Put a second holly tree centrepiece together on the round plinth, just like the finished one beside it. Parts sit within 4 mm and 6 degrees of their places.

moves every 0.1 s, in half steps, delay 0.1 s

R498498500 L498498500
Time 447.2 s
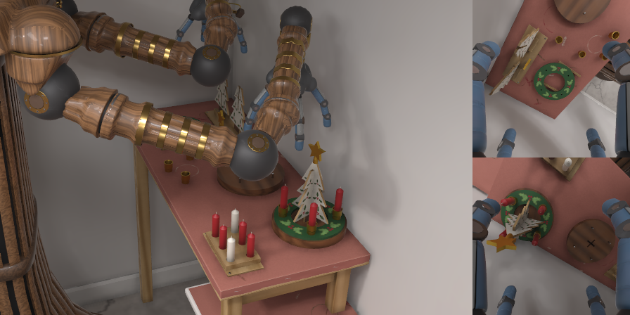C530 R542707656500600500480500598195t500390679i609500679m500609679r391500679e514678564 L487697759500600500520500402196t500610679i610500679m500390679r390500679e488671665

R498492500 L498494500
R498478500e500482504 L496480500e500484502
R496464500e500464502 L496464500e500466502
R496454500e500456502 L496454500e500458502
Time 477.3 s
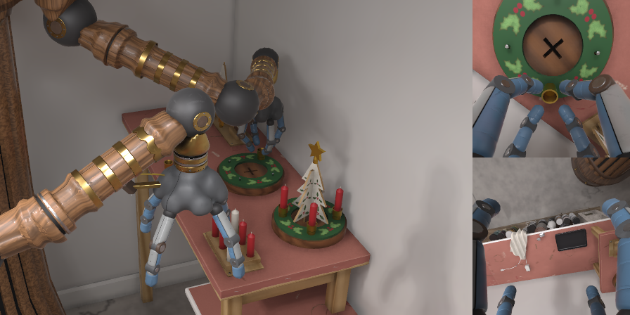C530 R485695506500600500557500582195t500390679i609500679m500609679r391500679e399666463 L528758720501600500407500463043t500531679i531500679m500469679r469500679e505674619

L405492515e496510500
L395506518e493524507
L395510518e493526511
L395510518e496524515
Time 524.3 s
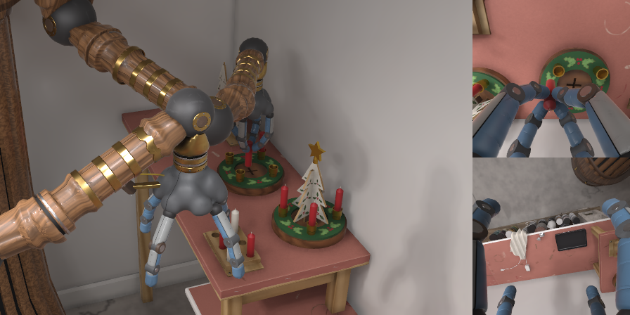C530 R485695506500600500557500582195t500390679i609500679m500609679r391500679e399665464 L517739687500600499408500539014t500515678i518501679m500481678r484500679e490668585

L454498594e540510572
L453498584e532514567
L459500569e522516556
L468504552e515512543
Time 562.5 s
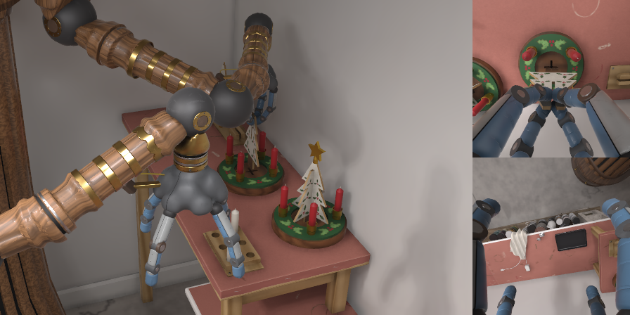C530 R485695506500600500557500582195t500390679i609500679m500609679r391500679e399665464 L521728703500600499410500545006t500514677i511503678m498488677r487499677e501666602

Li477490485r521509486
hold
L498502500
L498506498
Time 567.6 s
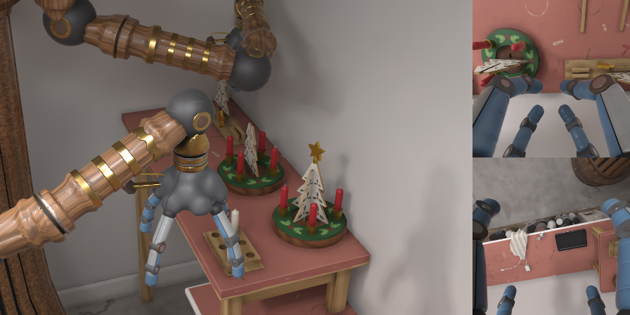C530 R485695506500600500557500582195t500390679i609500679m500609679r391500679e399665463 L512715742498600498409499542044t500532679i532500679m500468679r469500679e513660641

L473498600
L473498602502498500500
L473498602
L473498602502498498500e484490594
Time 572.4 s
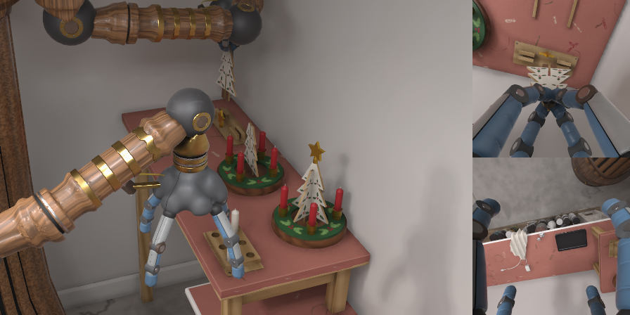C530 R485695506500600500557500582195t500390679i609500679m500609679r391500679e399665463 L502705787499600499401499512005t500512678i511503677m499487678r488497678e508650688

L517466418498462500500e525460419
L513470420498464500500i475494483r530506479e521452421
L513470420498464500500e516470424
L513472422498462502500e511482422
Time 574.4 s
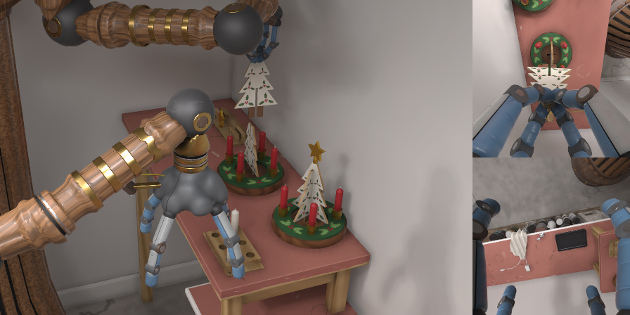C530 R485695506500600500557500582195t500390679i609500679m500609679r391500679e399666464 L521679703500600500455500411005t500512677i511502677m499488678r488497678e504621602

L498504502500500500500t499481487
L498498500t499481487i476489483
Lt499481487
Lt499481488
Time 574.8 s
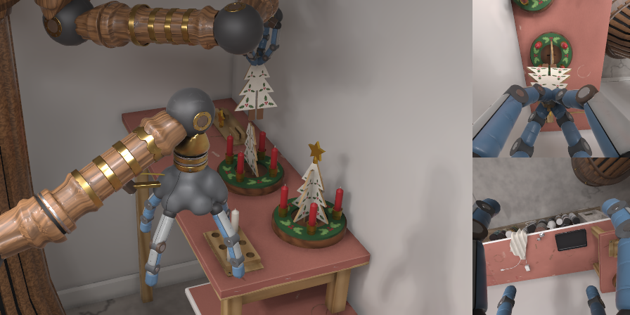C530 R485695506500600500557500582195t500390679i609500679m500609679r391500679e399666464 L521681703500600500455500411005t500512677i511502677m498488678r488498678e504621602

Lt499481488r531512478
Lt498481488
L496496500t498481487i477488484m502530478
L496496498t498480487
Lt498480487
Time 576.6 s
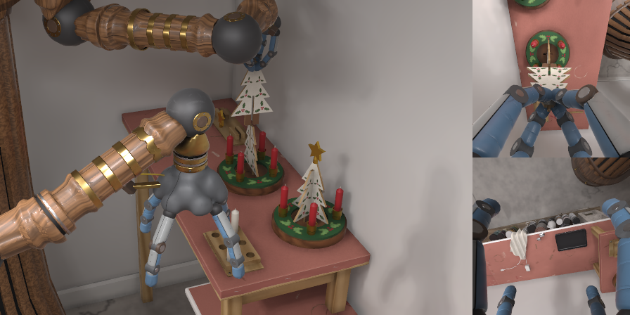C530 R485695506500600500557500582195t500390679i609500679m500609679r391500679e399666464 L519685702497600502458501409005t500512678i511501677m498488678r488498678e504626600

L496508498t498481487i478485484
L496508498t497481487
L496508500t497481487
L498504500t497481487
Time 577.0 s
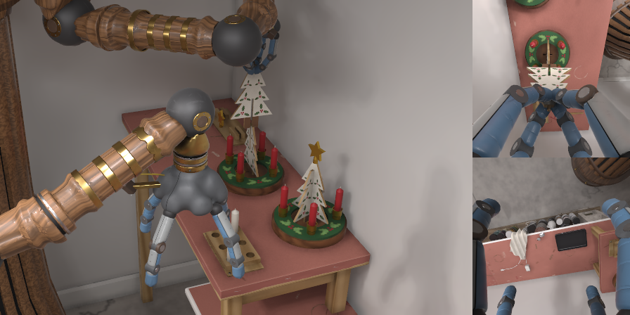C530 R485695506500600500557500582195t500390679i609500679m500609679r391500679e399666464 L519687702497600502458501409005t500512678i511501677m498488678r488498678e504627599

Lt497481487
Lt497481487
L496498498t497481487i478484485r532516476
Lt497481487
L496510500t497481487
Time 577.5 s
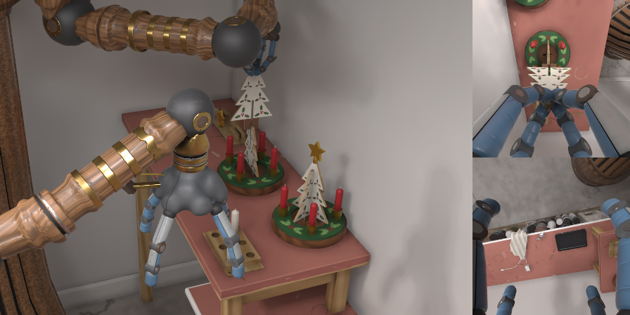C530 R485695506500600500557500582195t500390679i609500679m500609679r391500679e399666464 L519688702497600502458501409005t500512678i511501677m498488678r488498678e504628599

L498528504t497480487
L500540504500502500500t497480487e500520496
L502542502t497480487
L500542500t497481487
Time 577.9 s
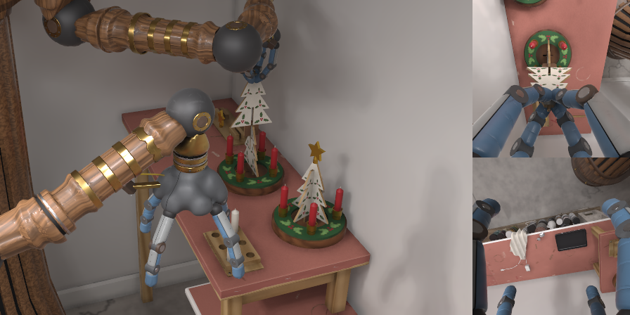C530 R485695506500600500557500582195t500390679i609500679m500609679r391500679e399666464 L520695703497600502458500409005t500512678i511501677m498488678r488498678e504631600

L498544500t497480487
L498540500502502500500t497480487m504531477r532517476
L498532500t497480487
L496520500t497480487
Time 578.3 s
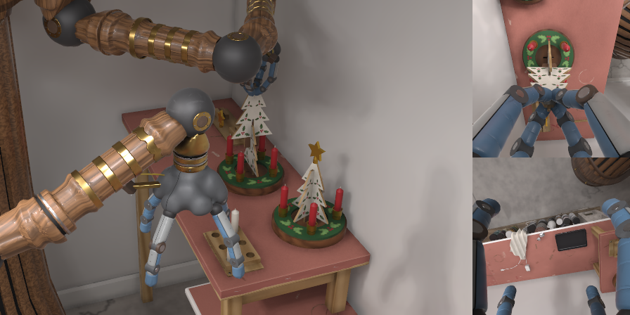C530 R485695506500600500557500582195t500390679i609500679m500609679r391500679e399666464 L520705703497600503457501410005t500512678i511501677m498488678r488498678e504637600

L496506500t497480487
Lt497480487
Lt497480487
Lt496480487
L498500498t496480487
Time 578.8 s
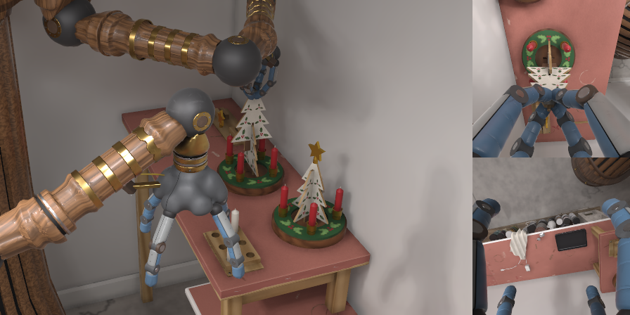C530 R485695506500600500557500582195t500390679i609500679m500609679r391500679e399666464 L520707703497600503457501410005t500512678i511501677m498488678r488498678e504639599

L498504498t496480487
L498508498t496480487
L498508498t496480487
L498508500t496480487
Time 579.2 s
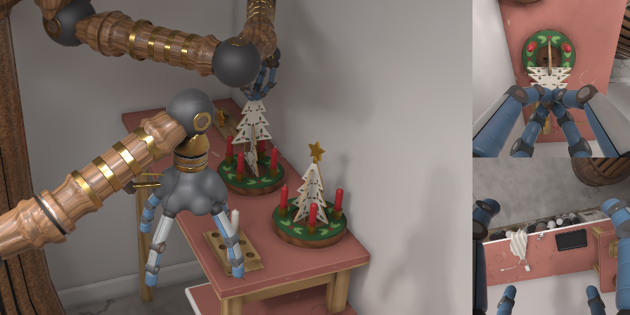C530 R485695506500600500557500582195t500390679i609500679m500609679r391500679e399666464 L520708703497600503457501410005t500512678i511501677m498488678r488498678e504640599

L496508500500502498500t496480487e497502494
L496508500t496480487m505531476e497502494
L498508498t496480487e498506496
L496510498t496480487i479484485e498510496
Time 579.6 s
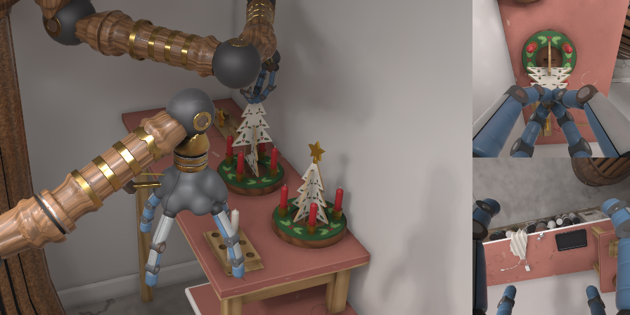C530 R485695506500600500557500582195t500390679i609500679m500609679r391500679e399665464 L521711703498600503456501410005t500512678i511501677m498488678r488498678e504640599

L496508498t496480487e498506496
L496508500t496480487
L498508500t496480487
L498508500t496480487
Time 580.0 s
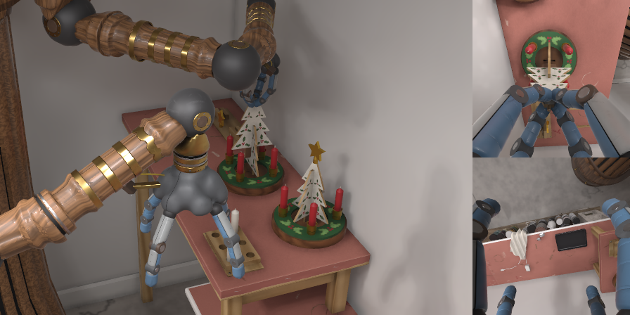C530 R485695506500600500557500582195t500390679i609500679m500609679r391500679e399666464 L521713703498600502456501410005t500512678i511501677m498488678r488498678e504641599

L496508498t496480487
L496508498t496480487
L496506500t496480487
L498506500t496480487
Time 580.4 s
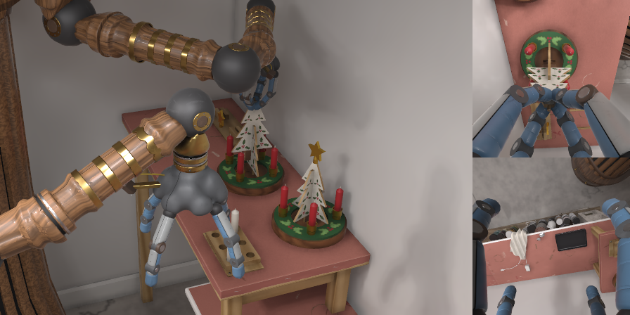C530 R485695506500600500557500582195t500390679i609500679m500609679r391500679e399666464 L521716703498600502456501410005t500512678i511501677m498488678r488498678e504643599

L498508500t496480487
L496510498t496480487
L496508498t495480487
L496506500t495480487
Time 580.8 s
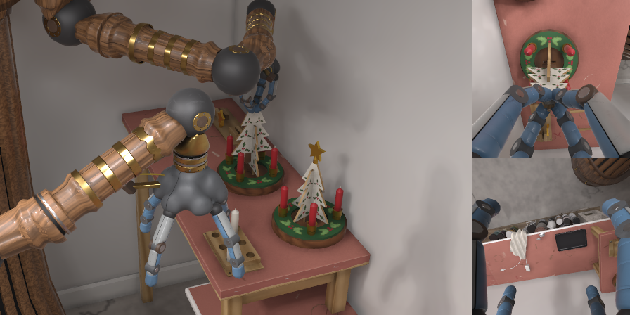C530 R485695506500600500557500582195t500390679i609500679m500609679r391500679e399666464 L521718703498600503456501410005t500512678i511501677m498488678r488498678e504645599

L496508500t495480487
L496508498t495480487
L498508498t495480487m506531477
L496508498t495480487
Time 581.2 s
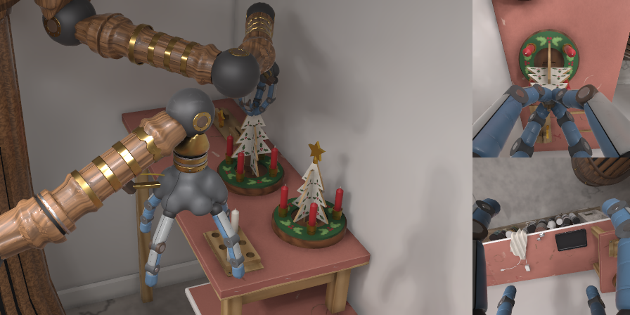C530 R485695506500600500557500582195t500390679i609500679m500609679r391500679e399666464 L521720703498600503456501410005t500512678i511501677m498488678r488498678e504646599

L496508500t495480487
L496508500t495480487
L498508498t495480487
L498508498t495480487
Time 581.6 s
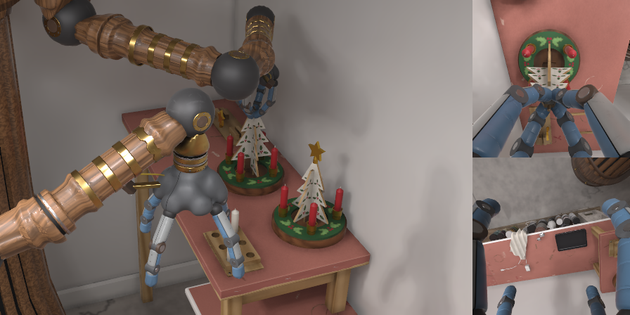C530 R485695506500600500557500582195t500390679i609500679m500609679r391500679e399666464 L521723703498600503456501410005t500512678i511501677m498488678r488498678e504648599

L498508500t495480487i479484486
L496508500t495480487e497502494
L496508500t495480487e497502494
L496506500t495480486m506531476r532516475e497504494
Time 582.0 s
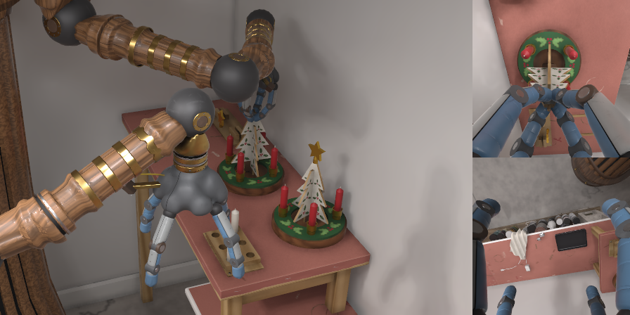C530 R485695506500600500557500582195t500390679i609500679m500609679r391500679e399666464 L521725703498600503456501410005t500512678i512501677m498488678r488498678e503649599

L496508498t495480486
L498508498t495480486
L498508500t495480487
L496508500t495480487
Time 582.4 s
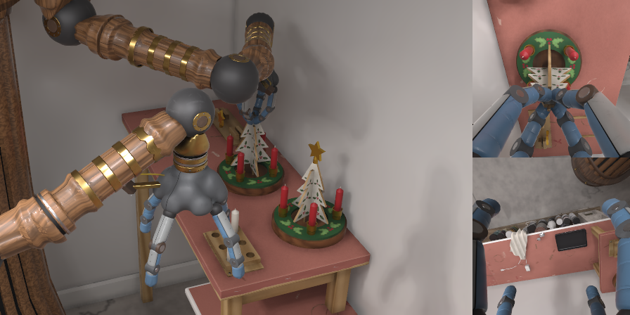C530 R485695506500600500557500582195t500390679i609500679m500609679r391500679e399666464 L521727702498600503456501410005t500512678i512501677m498488678r488498678e503650599

L496508500t495480487
L498508498t495480487
L498510498t495480487
L496512498t495480487m507531477
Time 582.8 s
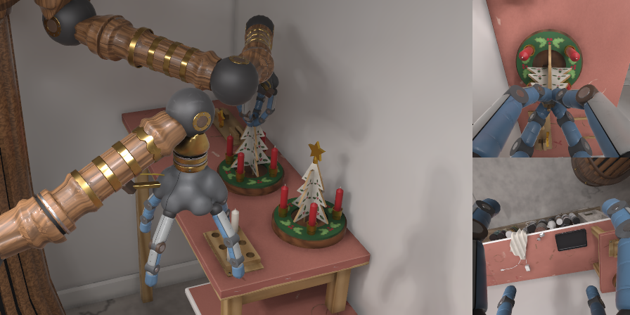C530 R485695506500600500557500582195t500390679i609500679m500609679r391500679e399666464 L521729703498600503456501410005t500512678i511502677m498488678r488498678e503651599

L498498500t495480487
Lt495480487
Lt495480487
Lt495480487
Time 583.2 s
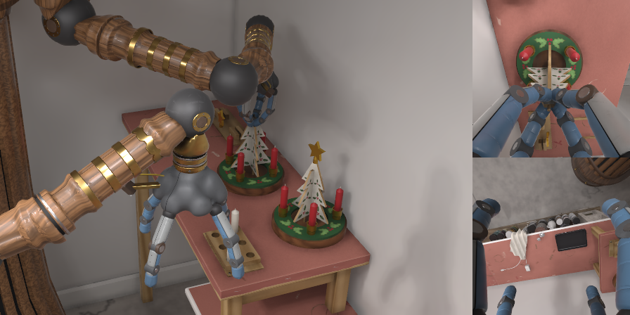C530 R485695506500600500557500582195t500390679i609500679m500609679r391500679e399666464 L521729703498600503456501410005t500512678i511502677m498488678r488498678e503651599

Lt495480487
Lt495480487
Lt497486491i484489490m504523485r524512484
Lt499496498i495496498m502507496r507504496
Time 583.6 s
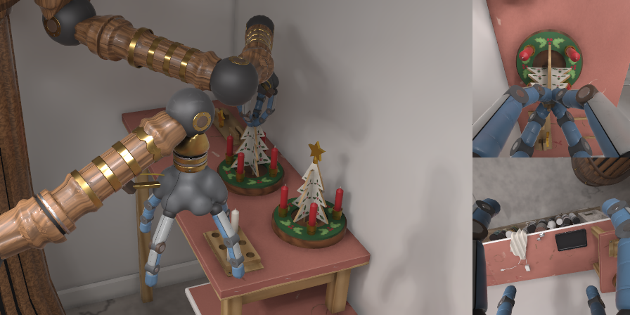C530 R485695506500600500557500582195t500390679i609500679m500609679r391500679e399666464 L521729703498600503456501410006t500513678i512502677m498488678r487498679e503651600

Lt500501500i501500500m500499500r499500500
L496500498t500501500m500499500r499500500
Lt500502500i502499500m501498500r499501500
Lt500502499i503499500m501498500r499501499
Lt500506499i507498500m501493500r493501499
Lt500514500i516498501m502485500r486502499
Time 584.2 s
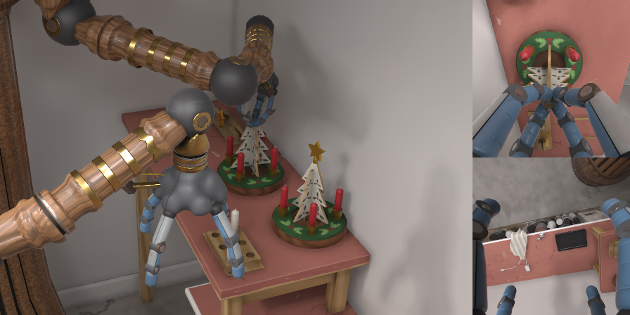C530 R485695506500600500557500582195t500390679i609500679m500609679r391500679e399666464 L521729702498600503456501410011t500516678i514502677m498485678r484498679e503651599

Lt500516500i522497501m502479500r482502499
Lt500511501i522498502m502479501r488501501
Lt500504501i519498502m501490501
Li503500501m500500501r499500501
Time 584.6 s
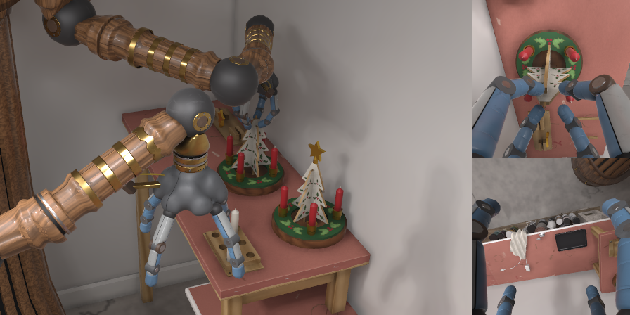C530 R485695506500600500557500582195t500390679i609500679m500609679r391500679e399666464 L521729702498600502456501410044t500531678i532500677m500467677r469500678e503651599

Li495501501m500505501
Li492501500
hold
Li497500500
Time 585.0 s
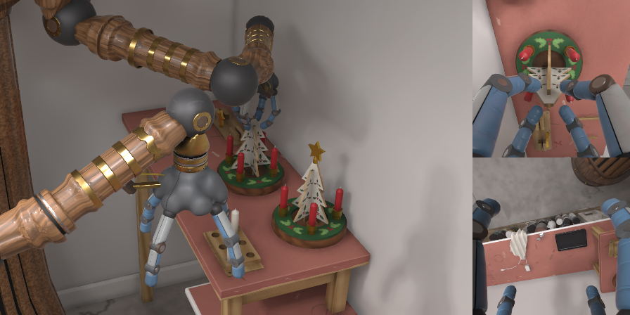C530 R485695506500600500557500582195t500390679i609500679m500609679r391500679e399666464 L521729702498600503456501410045t500532679i534500679m500467679r468500679e503651599

L496492500
L496472500
L496452502500502500500
L493442513500508500500
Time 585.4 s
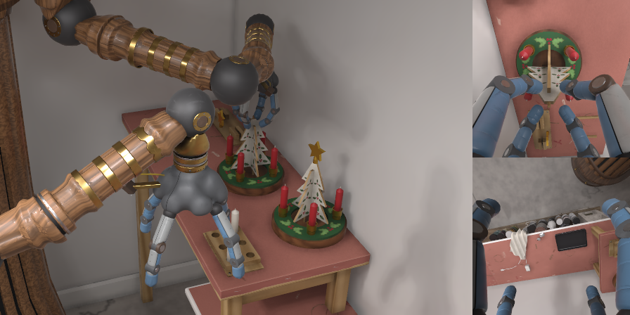C530 R485695506500600500557500582195t500390679i609500679m500609679r391500679e399666464 L521727703498600503456501410044t500532679i532500679m500468679r468500679e503650599

L487448530500516500500e512476519
L480476557500524500500e521490546
L475504579500532500500e528506567
L473518584498536498500e526516572
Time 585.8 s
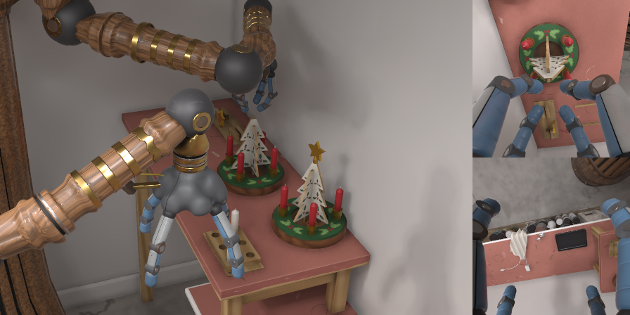C530 R485695506500600500557500582195t500390679i609500679m500609679r391500679e399665464 L518717709498600503446502416044t500532679i532500679m500468679r468500679e506645605

L474518577498536498500e522520570
L476514571500536500500e517516564
L475514567502536500500e513518563
L477514565502536498500e511516559
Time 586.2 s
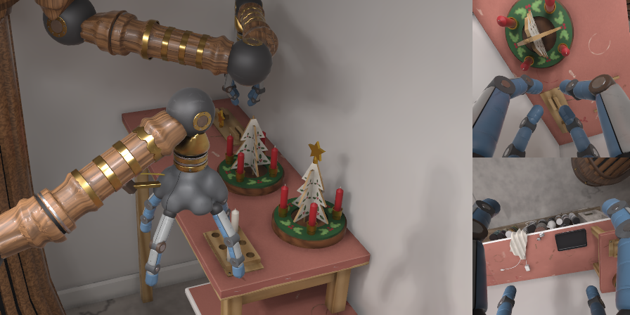C530 R485695506500600500557500582195t500390679i609500679m500609679r391500679e399666464 L513722727499600502424500435044t500532679i531500679m500468679r468500679e512648623

L477516563500534498500
L477516563500534500500
L477516563500536500500
L479516561500536498500
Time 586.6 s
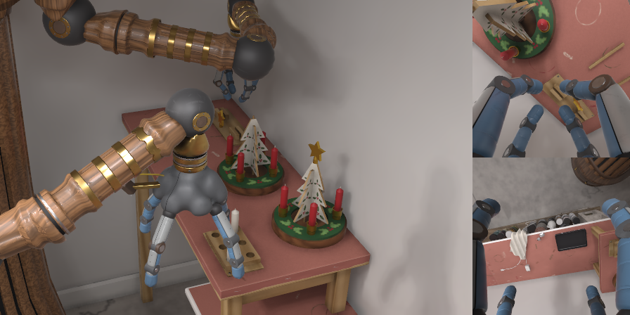C530 R485695506500600500557500582195t500390679i609500679m500609679r391500679e399666464 L509725742500600501409500458044t500532679i531500679m500468679r468500679e514652638

L481516561500536498500e500514556
L479518561502534500500e498514557
L477518561502534500500
L477520563500536498500
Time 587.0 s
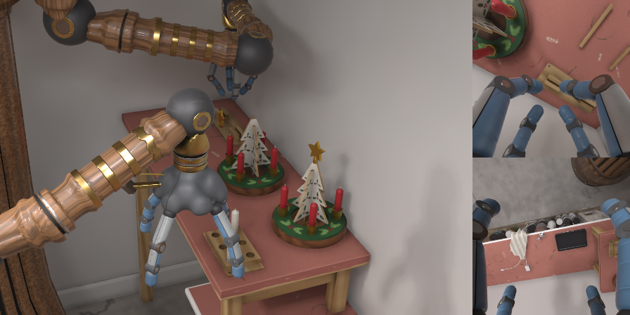C530 R485695506500600500557500582195t500390679i609500679m500609679r391500679e399666464 L505730756500600501401500485044t500532679i531500679m500468679r468500679e514656652

L477522565500536498500
L475526567500534500500
L475530567500534500500e485520562
L477542563502534498500e482522558
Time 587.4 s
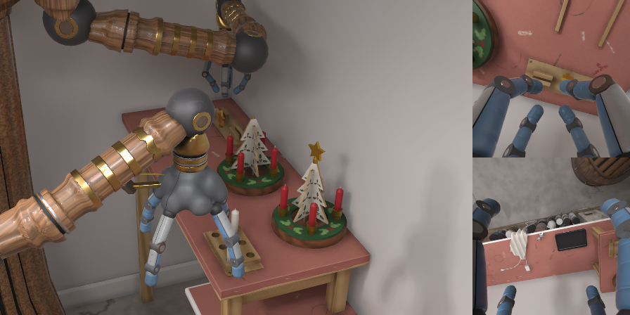C530 R485695506500600500557500582195t500390679i609500679m500609679r391500679e399666464 L500735770500600499401500512044t500532679i531500679m500468679r468500679e512661668

L482552552502532498500
L487558530502526500500
L495558507502518500500
L500544496
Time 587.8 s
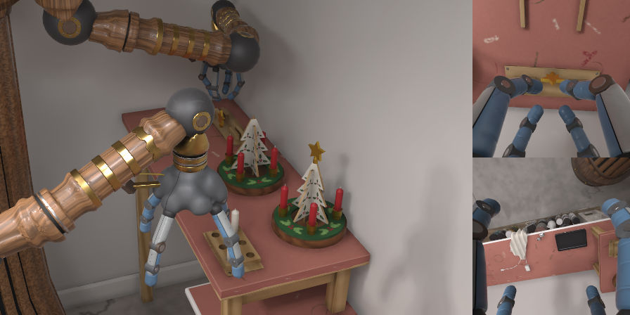C530 R485695506500600500557500582195t500390679i609500679m500609679r391500679e399666464 L497747782500600499407500536044t500532679i531500679m500468679r468500679e507667679

L498528496e498512496
L498514498
hold
hold
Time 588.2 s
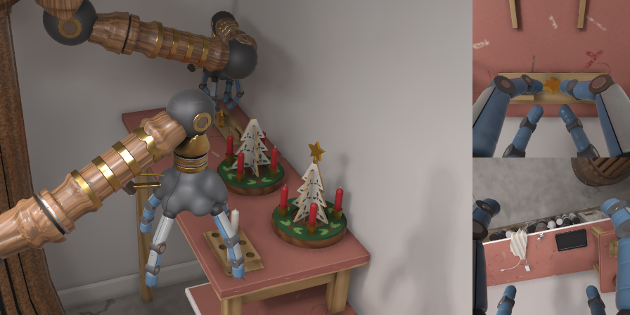C530 R485695506500600500557500582195t500390679i609500679m500609679r391500679e399666464 L497754781500600499408500539044t500532679i531500679m500468679r468500679e506671679

hold
hold
hold
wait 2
L498516502
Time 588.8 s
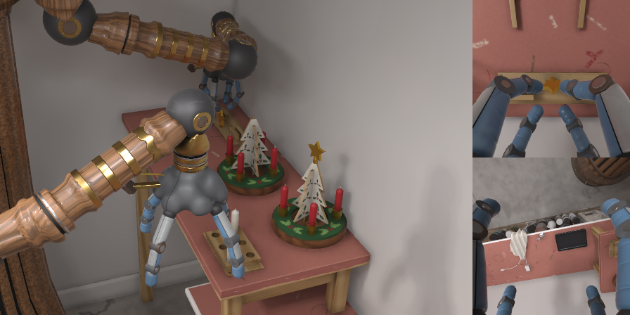C530 R485695506500600500557500582195t500390679i609500679m500609679r391500679e399666464 L497754781500600500408500539044t500532679i531500679m500468679r468500679e506671679

L498534504
L496542502
L496540500
L496532500e494512503
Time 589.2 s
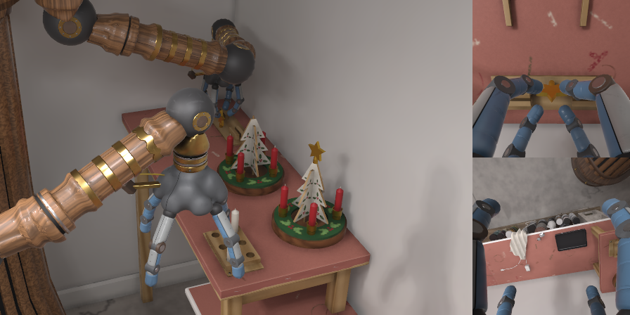C530 R485695506500600500557500582195t500390679i609500679m500609679r391500679e399666464 L497762782500600499408500539044t500532679i531500679m500468679r468500679e505675680

L496522500
L498510500
hold
hold
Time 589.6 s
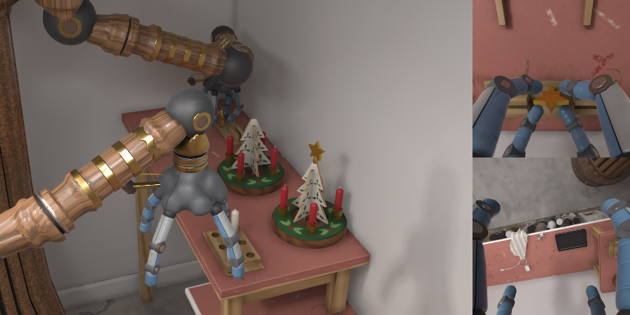C530 R485695506500600500557500582195t500390679i609500679m500609679r391500679e399666464 L497767782500600500408500539044t500532679i531500679m500468679r468500679e503677681

hold
Lt500494500i494500500m500506500r505500500
Lt500489500i489500500m500511500r511500500
Lt500488500i487500500m500512500r512500500
Lt500487500i487500500m500513500r512500500
Lt500496499i494500499m500507499r507500499
